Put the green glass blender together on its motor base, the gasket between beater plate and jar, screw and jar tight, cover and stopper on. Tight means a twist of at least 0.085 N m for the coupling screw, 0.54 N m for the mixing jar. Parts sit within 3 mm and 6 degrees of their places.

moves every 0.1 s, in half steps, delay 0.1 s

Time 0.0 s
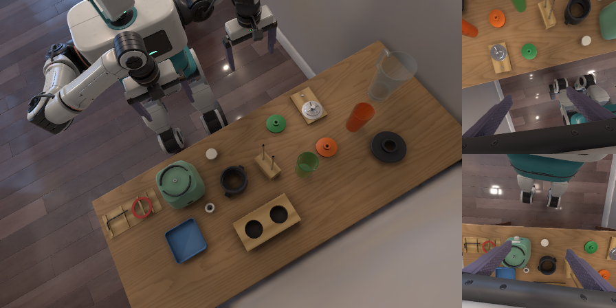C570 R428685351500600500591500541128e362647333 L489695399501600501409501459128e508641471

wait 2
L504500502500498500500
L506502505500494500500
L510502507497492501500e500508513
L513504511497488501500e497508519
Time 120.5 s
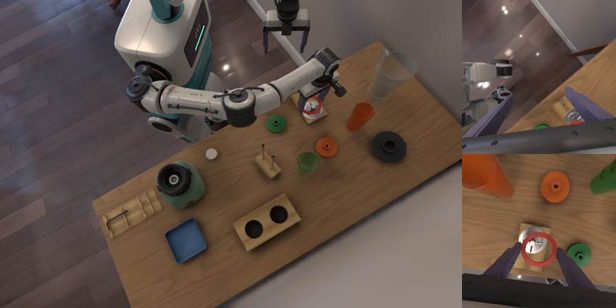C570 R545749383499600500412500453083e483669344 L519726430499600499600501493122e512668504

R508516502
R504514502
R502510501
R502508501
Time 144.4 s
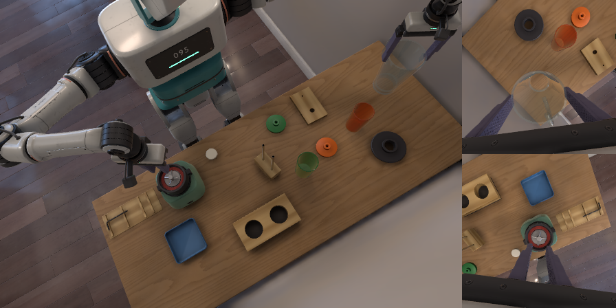C570 R418698309500600500400500505032e343638310 L615707401501600500400501505118e557656445

R497464501e497462501 L497456501e500460500
R497466501e497464501 L498458499e500462500
R498466499e498464499 L498458499e501460498
R498472499e498464499 L498464499e500460500
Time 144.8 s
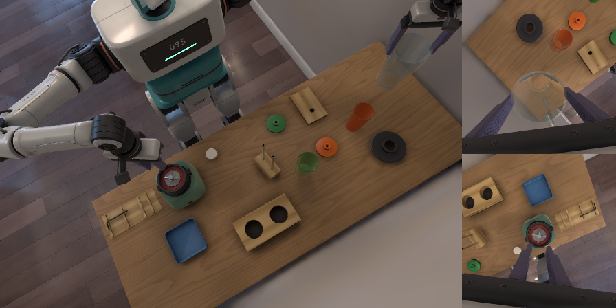C570 R417690309500600500400500505032e343630310 L615699401501600500400501505118e557647445

R497484501e498476499 L497476501e499474502
hold
R500500500
hold
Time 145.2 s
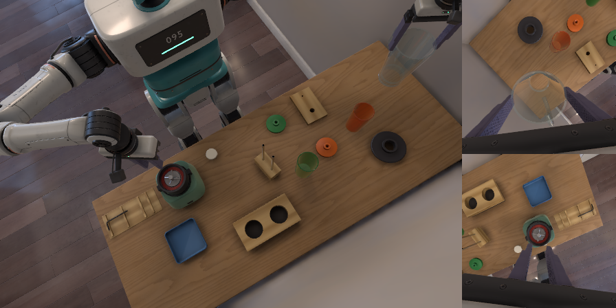C570 R417687309500600500400500505032e343627309 L615696401501600500400501505118e557644446

L498492499
hold
L497484501
L497472501
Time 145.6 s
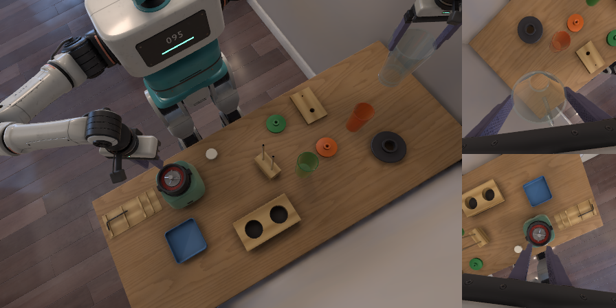C570 R418687308500600500400500505032e343627309 L615695401501600501400501505118e557644446

L498458499
L500446496
L500448496
L499458497
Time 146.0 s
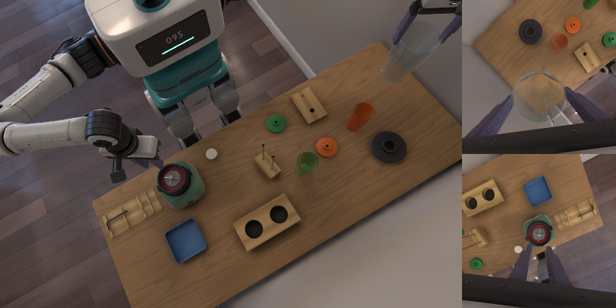C570 R418687308500600500400500505032e343627309 L615686401501600500400501505118e557641442

L499472502
hold
hold
hold
hold
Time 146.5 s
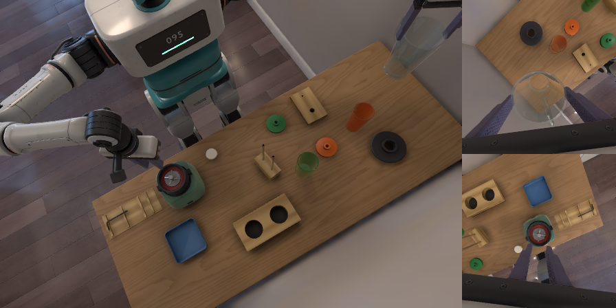C570 R418687308500600500400500505032e343627309 L615684401501600500400501505118e557640442

hold
L496490498
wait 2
L497492501
hold
B500500498
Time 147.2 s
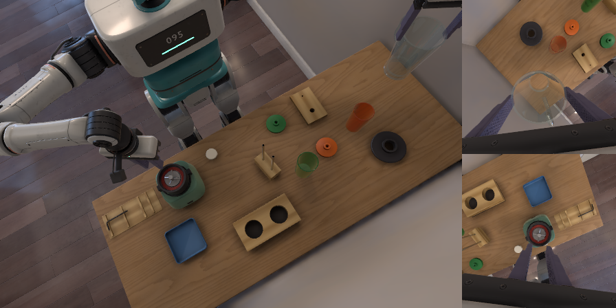C570 R418687308500600500400500505032e343627309 L615683401501600500400501505118e557640442

B503500489
B508500472
R496502498 L496492494 B512500455
L496492489 B515499444
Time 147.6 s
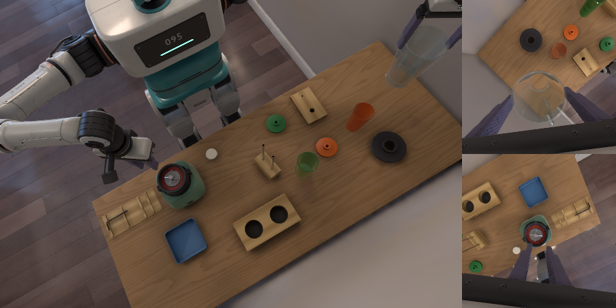C570 R410687307500600500401500513032e336627313 L615683383501600500401501513118e560640428

B516499440
R496500500 B516499442
B513499450
R499498502 B509500464
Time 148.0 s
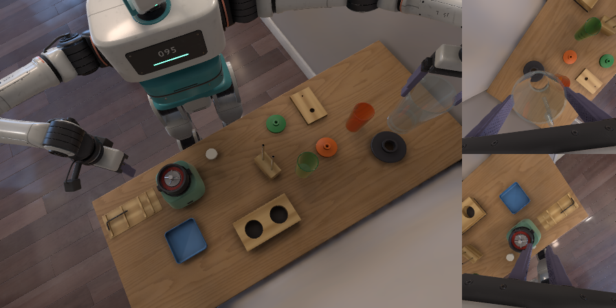C570 R394687304500600500405500531032e321627324 L608683342501600500405501530118e562639397

B505500481
R501498503 L501492507
L503494508
hold
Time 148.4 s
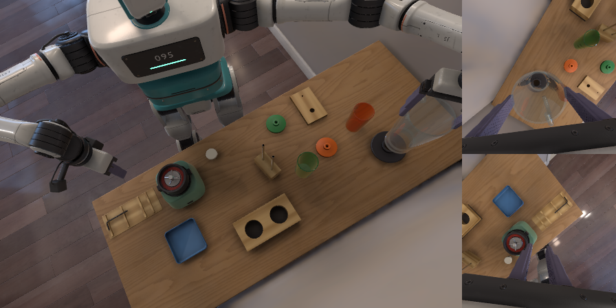C570 R391687304500600500406500534032e319627326 L606683336501600500406501533118e562640391

L497492501
hold
hold
hold
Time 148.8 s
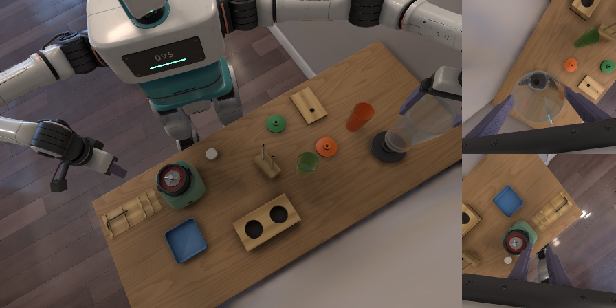C570 R391687304500600500406500534032e319627326 L606683336501600500406501533118e562640392

R508508506500498500534
R519518512500496500500
R535532524500492500500
R549544536500488500500
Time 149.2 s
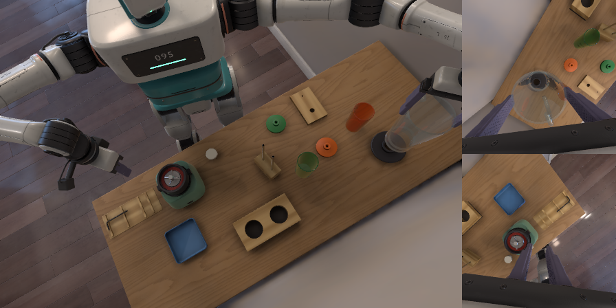C570 R395691307499600500405499530040e322627323 L606683336501600500406501533118e562640392

R561554544501486498500
R567560549501486498500
R570564548499484497500
R573566547499484497500e578506458
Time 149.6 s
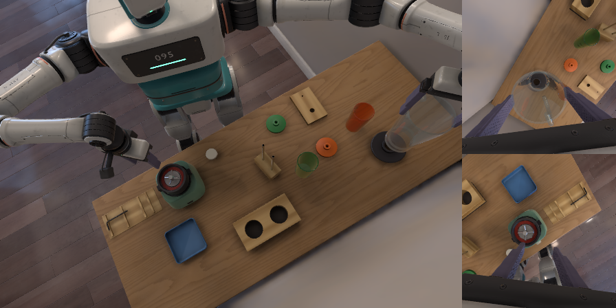C570 R410705317499600500402499519066e335628314 L606683336501600500406501533118e562640392

R572568549501484498500
R567568549501484498500
R566566546499486497500
R567564544499486497500
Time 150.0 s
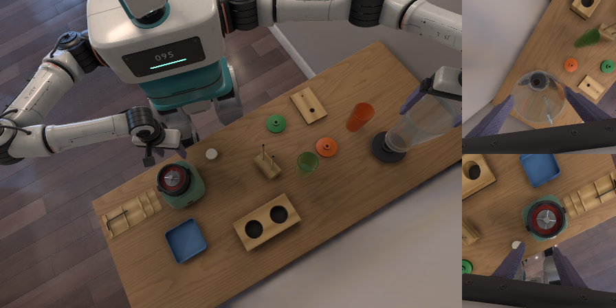C570 R426720328499600500400499507066e356632306 L606683336501600500406501533118e562640392

R569562541499484497500
R565562535499486497500
R557570530501488498500
R547576527501490498500
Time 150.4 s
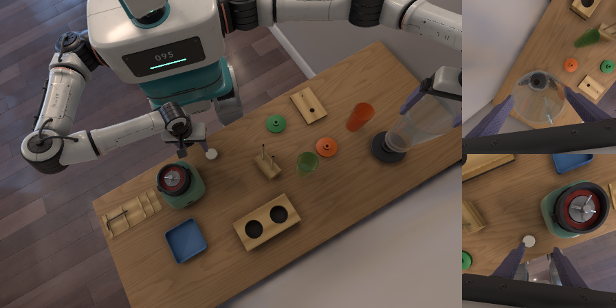C570 R440735336500600501400500496066e377642304 L606683336501600500406501533118e562640392

R531572520499492497500e554538504
R517560511e532534503
R508544506499498497500e517530502
R501532503
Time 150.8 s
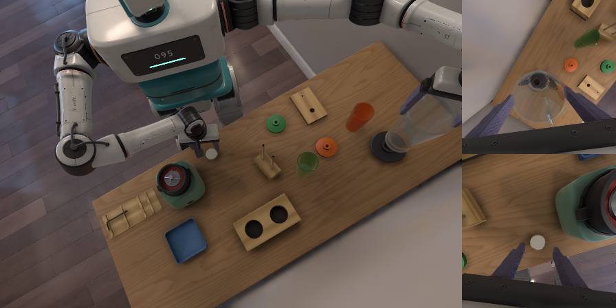C570 R445749340500600500400500492066e385650305 L606683336501600500406501533118e562639392

R500520500
R498516499
R497512501
R499506502
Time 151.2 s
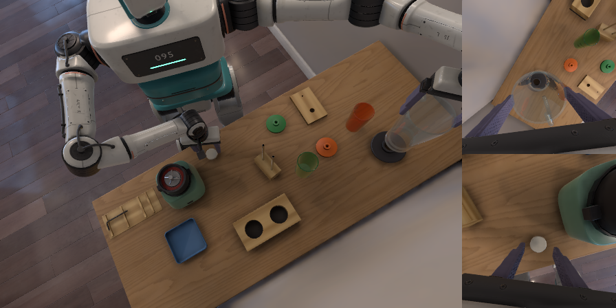C570 R445752340501600500400501492066e386653305 L606683336501600500406501533118e562640392

R500502500
hold
hold
R500504500
R502510501
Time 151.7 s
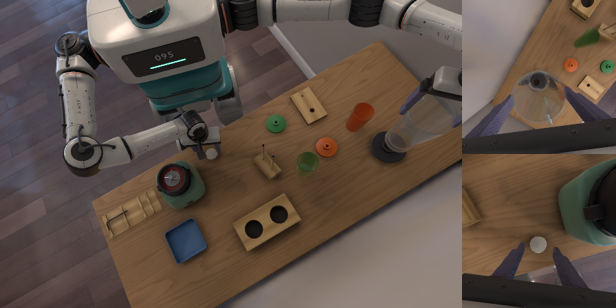C570 R445753340501600500400501492066e386653305 L606683336501600500406501533118e562640392

R504520502
R502530501499500502500
R499534502
R500532500
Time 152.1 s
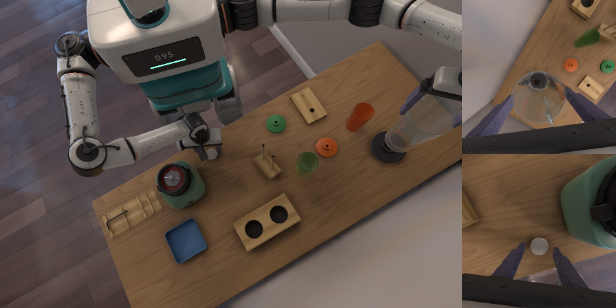C570 R446758340500600500400500492066e388657306 L606683336501600500406501533118e562640392

R497524501
R496514498
hold
hold
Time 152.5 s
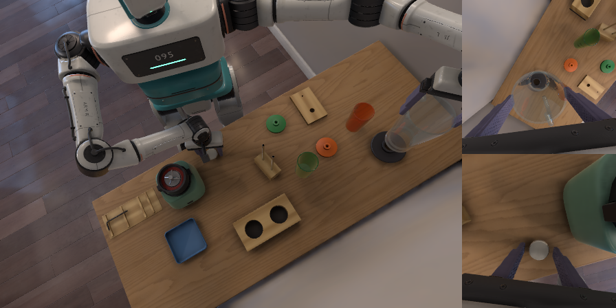C570 R445763340500600500400500492066e388660306 L606683336501600500406501533118e562640392

R499500502
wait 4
R499498502
hold
hold
hold
R497500501500500500460
R497500501500500500460
R498500499500500500460
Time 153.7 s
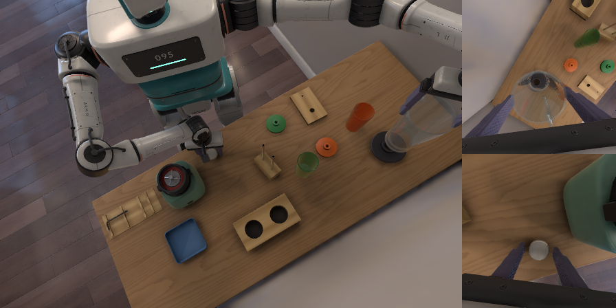C570 R445763340500600500400500492066e388660306 L606683336501600500406501533118e562640392

hold
R500500500501500498460
R499500502501500498490
R499496502500500500490 L491492500500502500500
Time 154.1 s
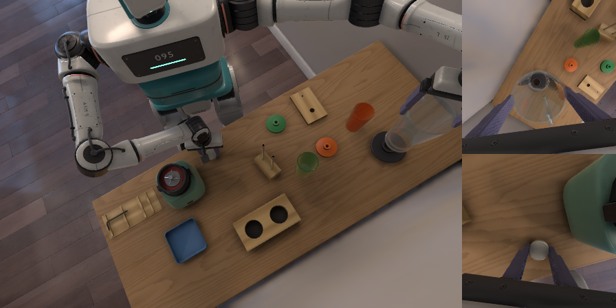C570 R445763340500600500400500492044e388660306 L606683336501600500406501533118e562640392

R499490502500500500490 L479490498500504500500
R502478501 L455486496500510500500
R500466500 L428482493500516500500
R497454496 L406478492502518501500
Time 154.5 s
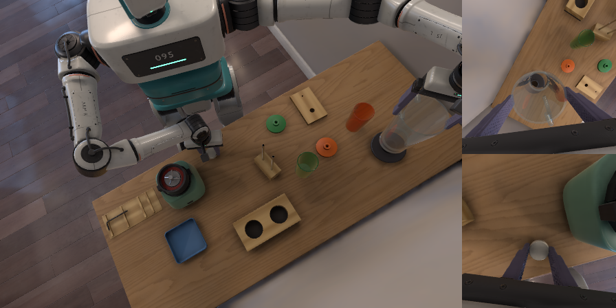C570 R446758340500600500400500492044e387657305 L597682334502600500408502540118e563641397

R496444494e493458496 L393476492501522503500
R493430488 L390472488501524503500
R489416481 L395472486500524500500
R479410474 L395472486500524500500
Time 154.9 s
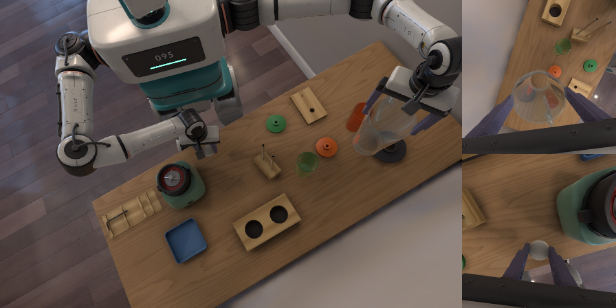C570 R445743337501600500400501492044e382646304 L574678332502600500417502555118e564642399

R472410466 L393472487501524503500e496486489
R464416455 L392470489501524503500e495476484
R456424445 L391466486500524500500e492476471
R450436435 L389468485500524500500e489470468
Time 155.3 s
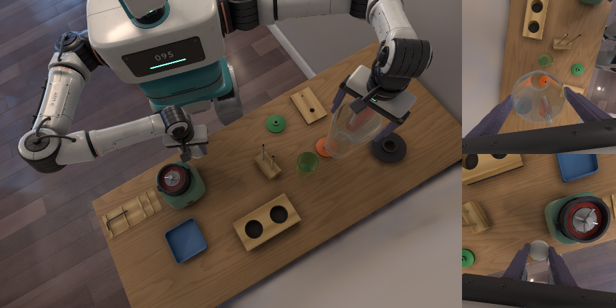C570 R437724327501600500400501492044e367635304 L551673329501600500428501570118e562638395

R447450427 L387474484500524500500e486460466
R446464420 L391476486500522500500e482450469
R443478412 L394474488502524501500e476440468
R440492408 L397476487500524500500e469434467
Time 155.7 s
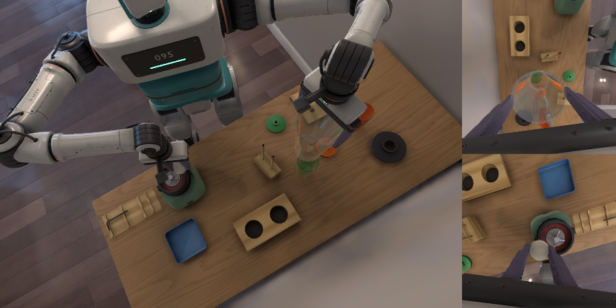C570 R425715309501600501400501492044e351633307 L526669326501600500442501582118e559628388

R439500407 L394482484500522500500e462430468
R436508408 L393486483500522500500e456436458
R437516411 L392488480500524500500e454450448
R441526413 L391490477500524500500e451462442
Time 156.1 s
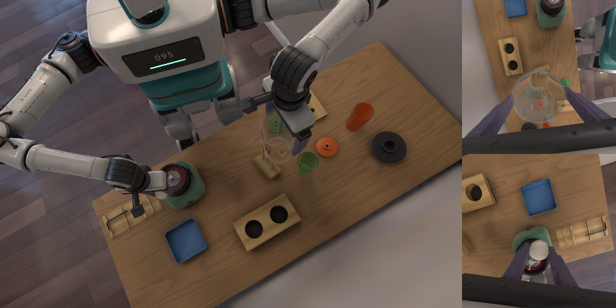C570 R411717289500600501400501492044e340636310 L503667322501600500458501591118e550615378

R441532413 L390494479500524500500e445468439
R441534415 L391496482499524502500e442474440
R444534419 L394500484497522501500e440480441
R454530435 L393506485500522500500e434484443
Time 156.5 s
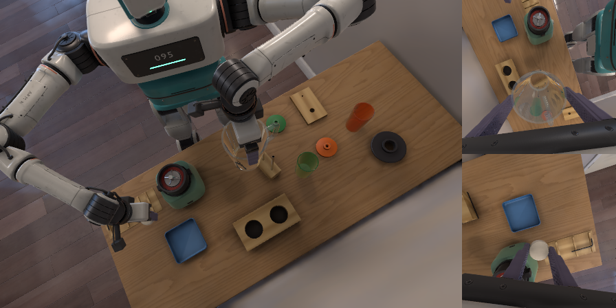C570 R399725270500600501400501492044e338641310 L479668317501600499475501597118e537609365

R470520456 L393508485500524500500e425484443
R485510477 L391506486500524500500
R495502493 L390504488497524501500
L393506487499524502500
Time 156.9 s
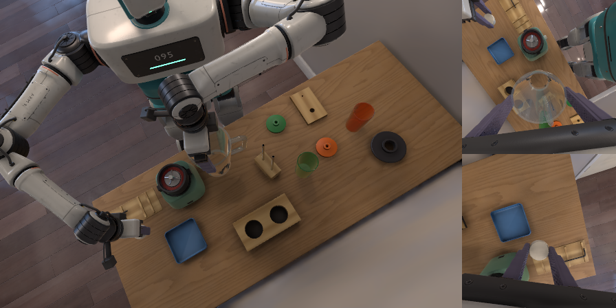C570 R394728263500600501400500492044e338643310 L455671314501600499493501600118e519607352

L393506481499522502500
L393506478500522500500
L391504477498524499500
L400504482497522501500
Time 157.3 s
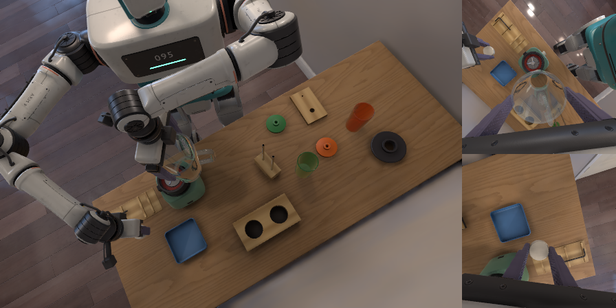C570 R394728263500600500400500492044e338643310 L431674310501600500512500599118e497609343

L421508488499516502500
L450510493499512502500
L473512496
L489512499498502499500
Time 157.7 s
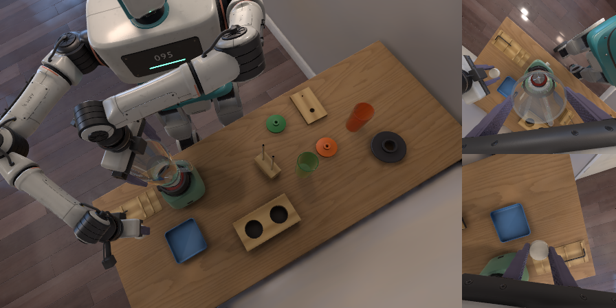C570 R394728263500600500400500492044e338643310 L417677308500600499521501598118e486612340

L497510501
L501506503
L502502501
L502498501
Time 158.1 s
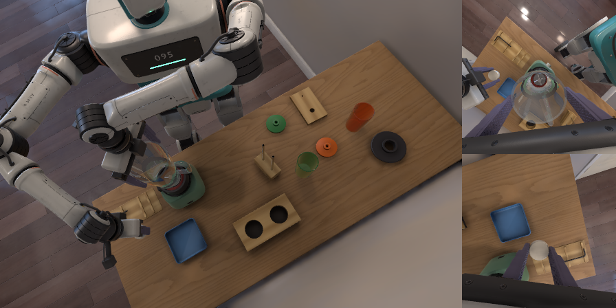C570 R394728263500600500400500492044e338643310 L417680308500600499522501598118e485613340

hold
hold
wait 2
L502494501
L504494502
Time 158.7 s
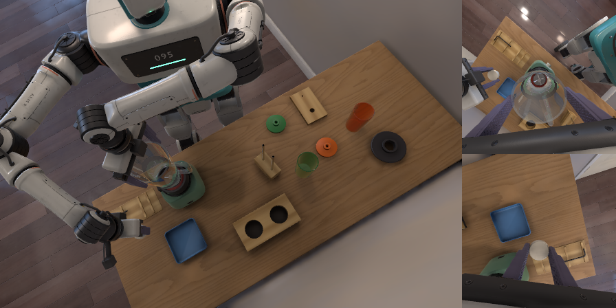C570 R394728263500600500400500492044e338643310 L417680308500600499522501598118e486613340

hold
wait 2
L502494501
L506496501
L509500500
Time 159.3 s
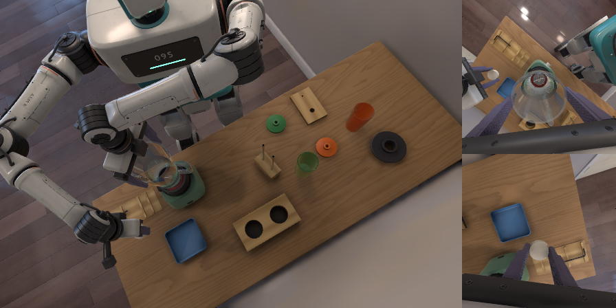C570 R394728263500600500400500492044e338643310 L418681308500600499522501598118e487613340

L504502500501500498500
L502504501
R500500500 L499504502
L500504500
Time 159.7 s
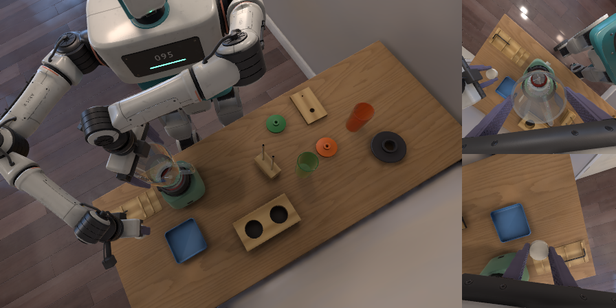C570 R394728263500600500400500492044e338643310 L419683308501600499522501598118e487614339

L500504500
L499504502
L501504503
L499504502
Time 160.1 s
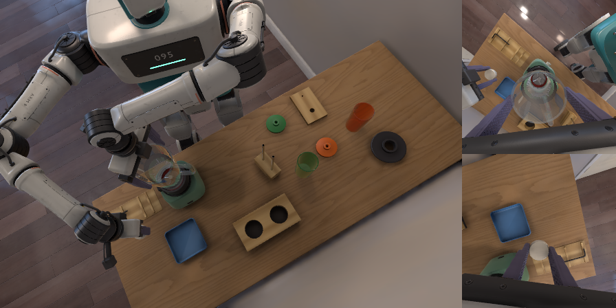C570 R394728263500600500400500492044e338643310 L418685308501600499522501598118e487615339

L497504501
L494504504
L494504504
L496504503
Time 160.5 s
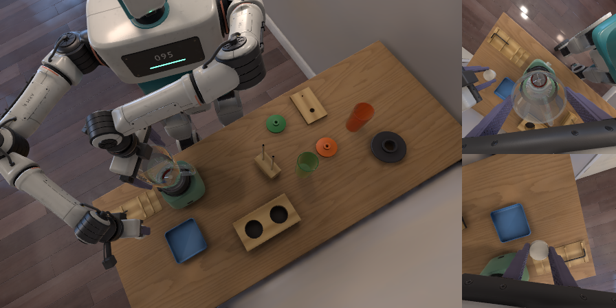C570 R394728263500600500400500492044e338643310 L418687308501600499522501598118e486615338

L499504502
L500494500500500500500
L502496501
hold
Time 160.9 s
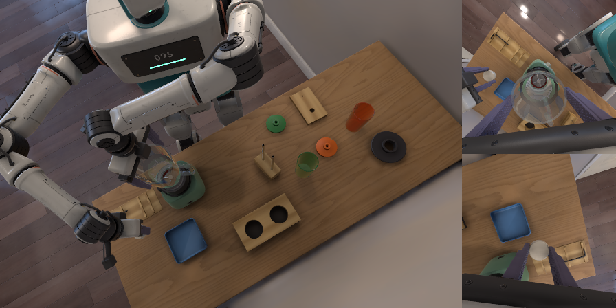C570 R394728263500600500400500492044e338643310 L417687308501600499522501598118e486615338

L502496501
hold
hold
hold
L502496501502524501500
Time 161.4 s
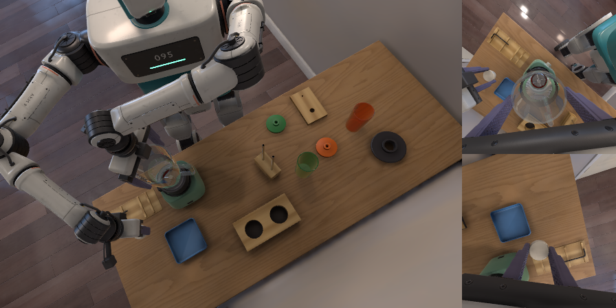C570 R394728263500600500400500492044e338643310 L417687308501600499522501598118e486615338

L502496501502562501500
L499496502500584500500
L499496502500590500500
L501496503503590499500
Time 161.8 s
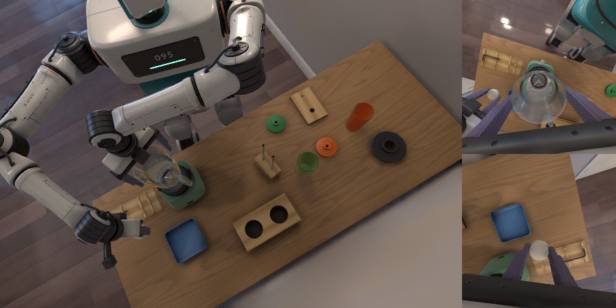C570 R394728263500600500400500492044e338643310 L418687308500600498572501570118e487619337

L501496503503590499500
L502496501503590499500
L502496501501590498500
L502496501500590500500
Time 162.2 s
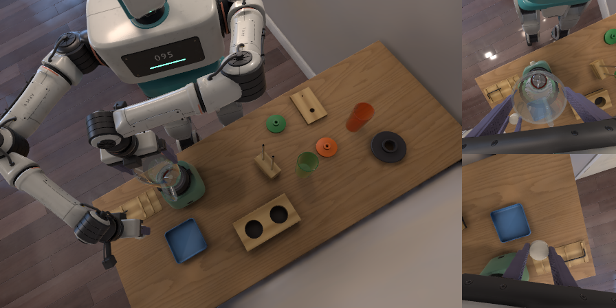C570 R394728263500600500400500492044e338643310 L418687308499600499600501507118e487623335

L502496501500590500500
L501496503501590498500
L501496503501590498500
L502494501501590498500
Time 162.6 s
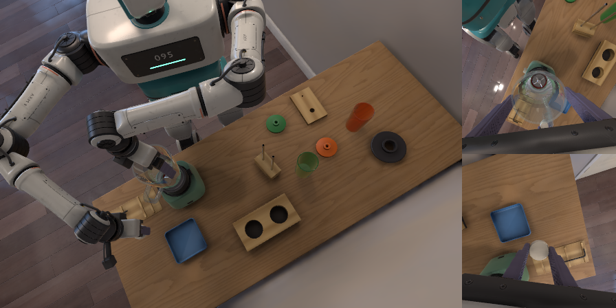C570 R394728263500600500400500492044e338643310 L418687308499600500580501440118e488626334

L502496501500590500500
L502496501500590500500
L501496503500590500500
L501496503500590500500
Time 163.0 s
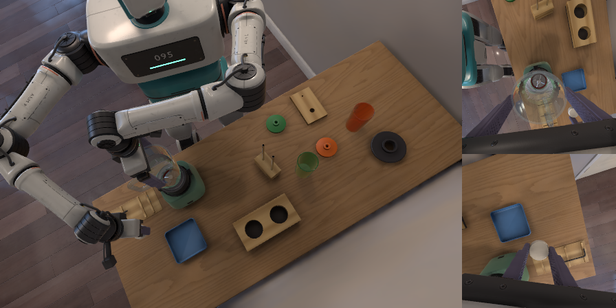C570 R394728263500600500400500492044e338643310 L418687308500600500523501403118e488629333

L502496501500590500500
L502496501503588499500
L502496501501588498500
L501496503501590498500
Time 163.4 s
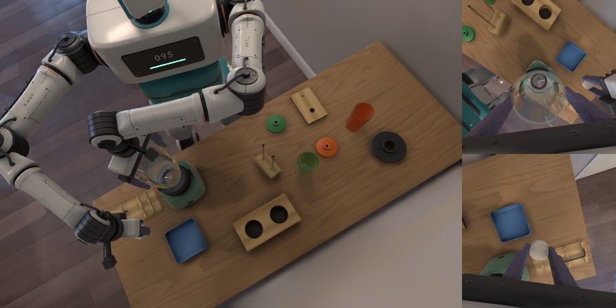C570 R394728263500600500400500492044e338643310 L417688308500600500455500411118e488632332

L502496501501590498500
L502496501501590498500
L502496501501590498500
L501496503501590498500
